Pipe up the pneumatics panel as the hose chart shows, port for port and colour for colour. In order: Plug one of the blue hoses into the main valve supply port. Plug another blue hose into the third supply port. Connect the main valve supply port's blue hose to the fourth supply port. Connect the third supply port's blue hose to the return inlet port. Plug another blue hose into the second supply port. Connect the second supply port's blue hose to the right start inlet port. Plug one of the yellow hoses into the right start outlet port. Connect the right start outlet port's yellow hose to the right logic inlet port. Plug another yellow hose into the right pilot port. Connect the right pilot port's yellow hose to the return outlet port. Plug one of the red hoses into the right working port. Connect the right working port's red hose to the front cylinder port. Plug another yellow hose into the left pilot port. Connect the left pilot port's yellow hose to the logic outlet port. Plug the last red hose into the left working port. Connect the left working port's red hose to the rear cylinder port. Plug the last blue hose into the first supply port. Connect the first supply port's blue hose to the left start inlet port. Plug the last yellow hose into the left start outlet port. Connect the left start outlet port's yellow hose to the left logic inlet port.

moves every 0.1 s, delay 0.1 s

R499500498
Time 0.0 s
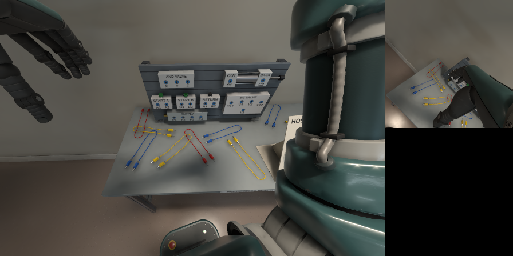C551 R446530290500600500469500595096t515488623i521606624m504606625r487607622l472604602e532489294 E483550

R499498498
R499492499e500492501
R500483499e500483501
R500476498e500478500
R499473498e500478499
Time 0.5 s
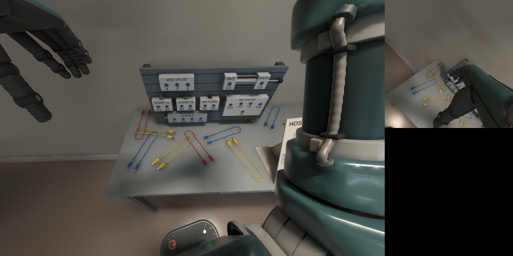C551 R447529290500600500469500595096t515488623i521606624m504606625r487607622l472604602e532489294 E483550

R499475499e499479499
R499479499e500480500
R499480499e500480501
R499479498e500479501
R499479498e500479501
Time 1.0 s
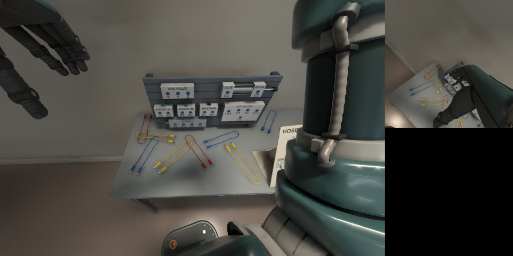C551 R446528290500600500469500595096t515488623i521606624m504606625r487607622l472604602e532489294 E483550

R500481498e500479501
R500486499e500481502
R499494499
hold
hold
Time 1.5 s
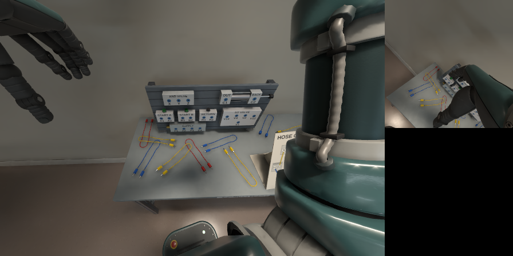C551 R446530291500600500469500595096t515488623i521606624m504606625r487607622l472604602e532489294 E483550

hold
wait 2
R499500498
R498502497499500501500
R496504496498499501500
R495505496497499502500
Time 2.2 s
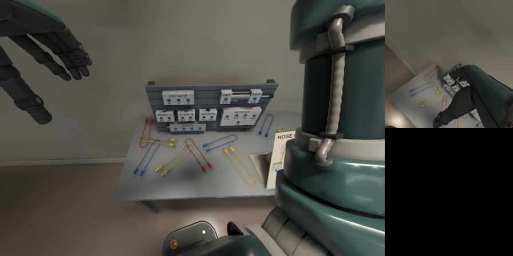C551 R446531290500600499469501595096t515488623i521606624m504606625r487607622l472604602e532489294 E483550

R493507495495498503500
R491509493494498503500
R490511492493498504500e495513513
R489512490491498505500e495515515
R488513489490498505500e495517516
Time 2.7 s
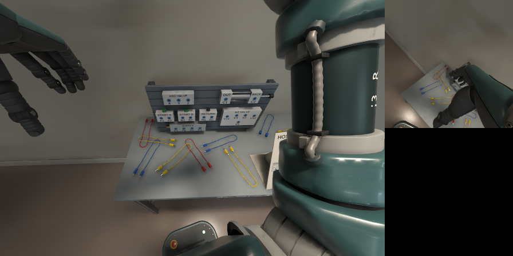C551 R441536286493599487465510593096t515488623i521606624m504606625r487607622l472604602e530495300 E483550

R487514488488498506500
R486515485487497507500
R486514484486498507500e495522518
R486513482484498507500e494526519
R485512480482498508500e494529520
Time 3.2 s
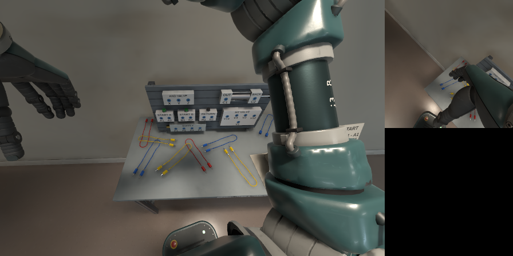C551 R435543279484593466460526588096t515488623i521606624m504606625r487607622l472604602e528503307 E483550

R486512478480499509500e495532520
R487509477479499509500e495534519
R487506476477499509500e495537518
R488504476476500509500e495539517
R489501476474501509500e496542516
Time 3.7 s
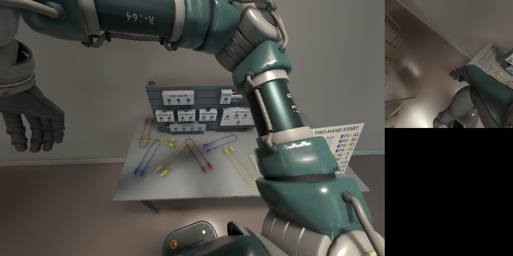C551 R427547265471566430451552570096t515488623i521606624m504606625r487607622l472604602e524523318 E483550

R490497478473501509500e496545514
R492493480471502509500e497549512
R493489482469502508500e499550510
R495486485468502508500e499553507
R497483490467503508500
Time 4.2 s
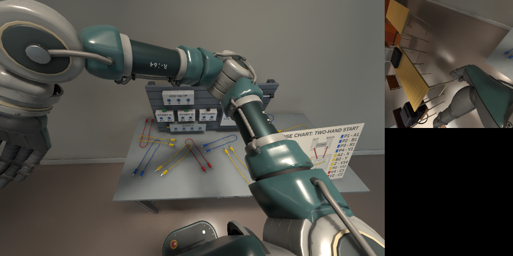C551 R422540254462516409443574537096t515488623i521606624m504606625r487607622l472604602e523548323 E483550

R499481495465504507500e501555500
R501479501464504507500e501559496
R503479508463503506500e502562492
R505479515462503506500e503560488
R507480522461504506500e505558484
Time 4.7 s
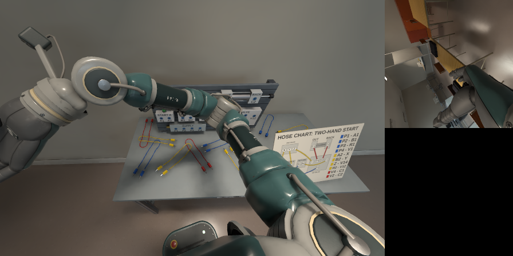C551 R423528256458459419436577494096t515488623i521606624m504606625r487607622l472604602e523571322 E483550

R510482528460504506500e507558479
R512486535459504506500e508557475
R515492541459504506500e509556470
R517499546459504506500e510554466
R520505550459504507500e511551461
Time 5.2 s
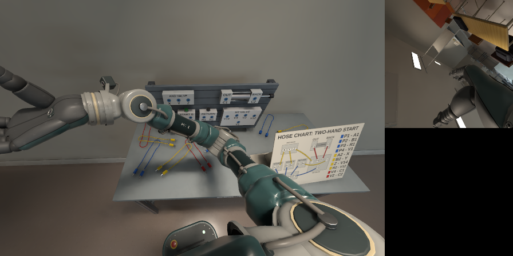C551 R431519280461410480426544448096t515488623i521606624m504606625r487607622l472604602e528606308 E483550

R524512553459505507500e512548457
R527520555459505507500
R530529554460505508500
R533537553460506509500
R536544550461507510500
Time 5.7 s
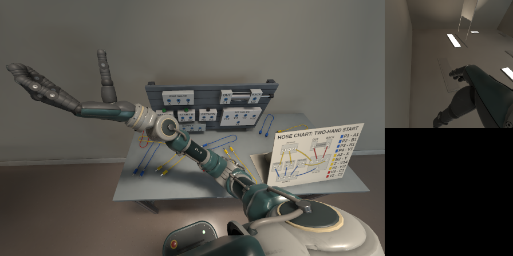C551 R444529309472415544419496441096t515488623i521606624m504606625r487607622l472604602e535624290 E483550

R539551546462508510500e512529442
R542556540463509510500e515523443
R546561534464510511500e516517443
R548565528465511511500e516512441
R551569521465512512500e517508442
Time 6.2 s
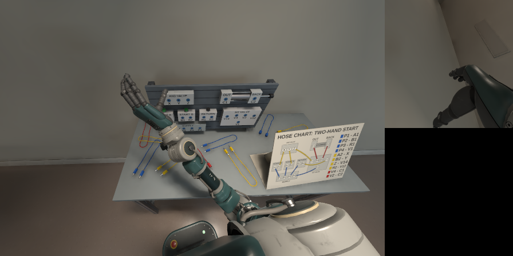C551 R470564336498466594419446478096t515488623i521606624m504606625r487607622l472604602e546639255 E483550

R556573515464513514500e518503443
R563580510461514518500e521498445
R567586506457515523500e525493452
R562581501458514526500e525492466
R547567497463512525500e521493481
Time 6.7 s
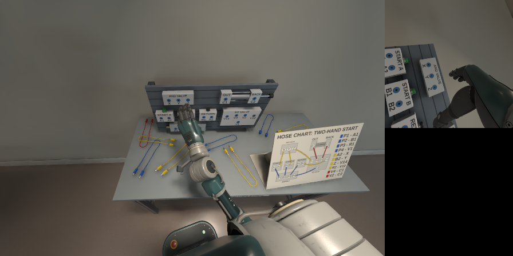C550 R504609341518540590445429543096t515488623i521606624m504606625r487607622l472604602e559637230 E483550

R531552495468509523500e517494494
R520540495473507522500e515495502
R512531495476505520500e514497507
R507525495478504518500e512497510
R503519495480503516500e511497512
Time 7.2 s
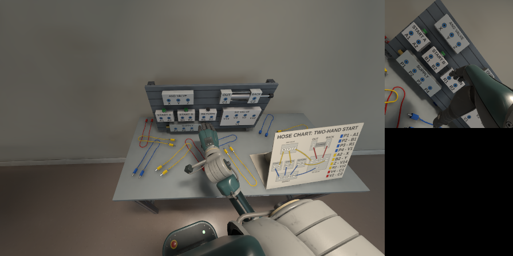C550 R514630338505580560475443578096t515488623i521606624m504606625r487607622l472604602e566635229 E483550

R499514495482502515500e511498513
R497510495484500514500e510498514
R496507494485500513500e510498513
R494504494486499512500e509497514
R493501494487499511500e508497514
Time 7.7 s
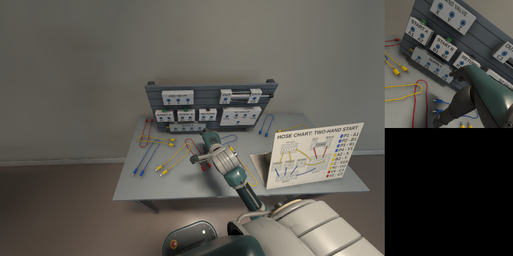C550 R513638334483593532489466593096t515488623i521606624m504606625r487607622l472604602e571634235 E483550

R494500494488499509500e508497513
R494499494488498508500e507497513
R494498494489498508500e507497512
R494497494491498507500e506497510
R495497493492498506500e506498508
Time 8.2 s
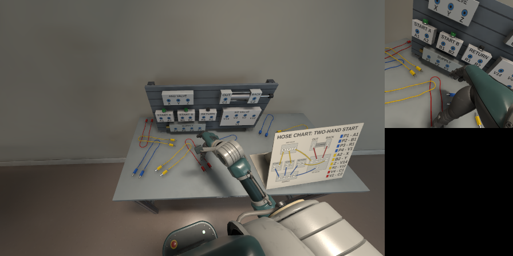C550 R509638331467594511490485598096t515488623i521606624m504606625r487607622l472604602e574632242 E483550

R496496493492498505500e505498508
R496496494493498505500e504498507
R496496495494499504500e504497506
R497497495495499503500
R498497496497499502500
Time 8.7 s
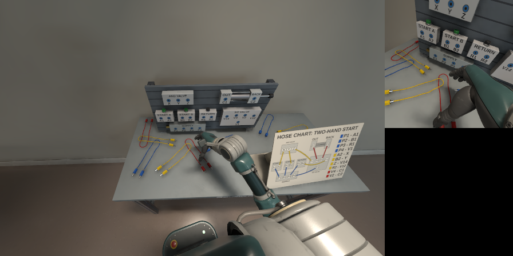C550 R507636327458591497488497599096t515488623i521606624m504606625r487607622l472604602e576631246 E483550

R499498497498499502500
R499498497498499501500
R499499498
hold
hold
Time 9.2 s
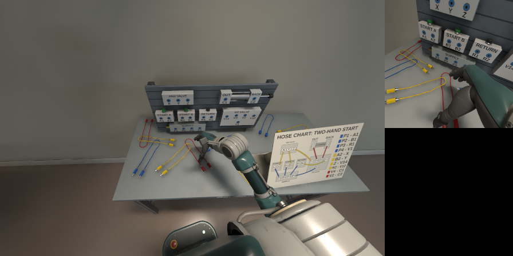C551 R507635326457590494487500599096t515488623i521606624m504606625r487607622l472604602e577631247 E483550

hold
hold
hold
R498499498
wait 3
E494500
E473499
E442497
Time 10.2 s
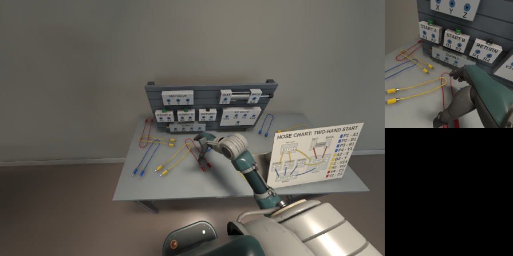C550 R506635326457590494487500599096t515488623i521606624m504606625r487607622l472604602e576631247 E482550

E412495
E395495
E399495
E424496
hold
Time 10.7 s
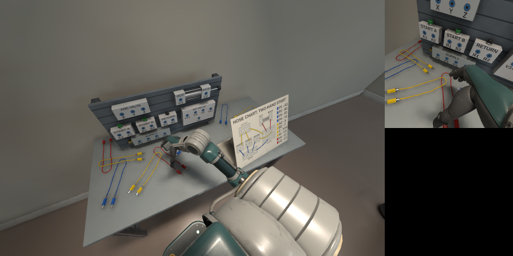C549 R461636318464590476444500583096t515488623i521606624m504606625r487607622l472604602e559632279 E456548

hold
hold
hold
hold
hold
hold
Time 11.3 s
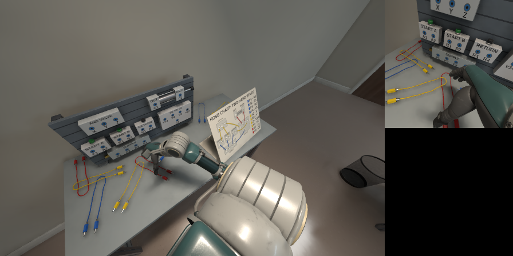C549 R452636313467590472435500576096t515488623i521606624m504606625r487607622l472604602e553632284 E450548

Rm500499500
Ri498500500m500485500r500492501l500498501
Ri496500500m500453485r500462496l502480507
Ri495500500m501445465r502437471l505449498
Rm502458453r502447450l507438471
Ri498500500m502482464r502474451l505459452
Rr501495473l502486462
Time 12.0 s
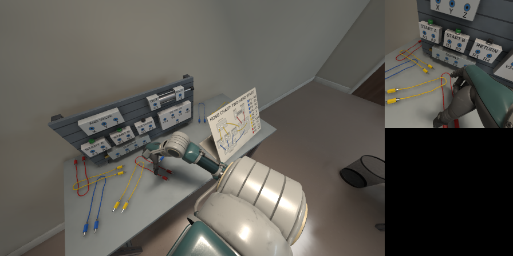C549 R452636313467590472436500576074t515488623i516605624m505549592r489545594l477552600e553632284 E450548

Rl500500485
Rl501500498
R500500500502498498500t500505501i500495501r500500498l501501497
R500501502506495493500t500511502i500489502
R500503505511493488500t500512501i500489501
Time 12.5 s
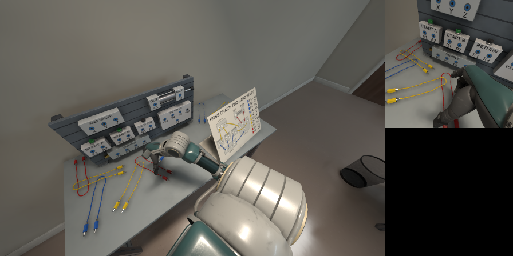C549 R452636314469591473434500575067t515491624i516602625m506543575r490540566l479539561e552631287 E450548

R501507510515493484500t500511500i500488496l500500499
R501510514519492482500t500510494i500489490
R502511517522492480500t500511488i500488484
R502513519525492478500t501511483i501489486
R502514520527492478500t501509487i501489492
